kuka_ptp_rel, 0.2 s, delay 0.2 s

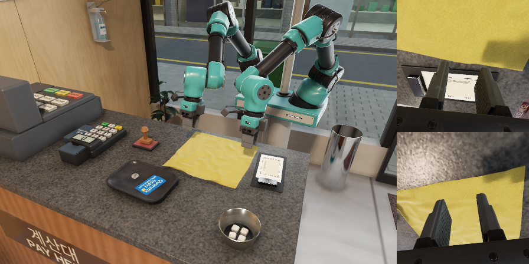R joints -13 50 82 -31 45 121, 766 -134 932, 20 1 -98, -98 -4 -20, 36. L joints -15 51 81 -30 49 -54, 755 112 934, 15 1 -99, -99 -3 -15, 36. Camera 1500 394 1423, -72 -48 -50, -55 83 -1

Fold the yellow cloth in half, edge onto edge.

R: PTP_REL {A1 0.02, A2 -1.03, A3 3.43, A4 0.78, A5 0.30, A6 1.13}
L: PTP_REL {A1 -0.17, A2 -0.94, A3 3.45, A4 0.30, A5 -0.76, A6 0.34}
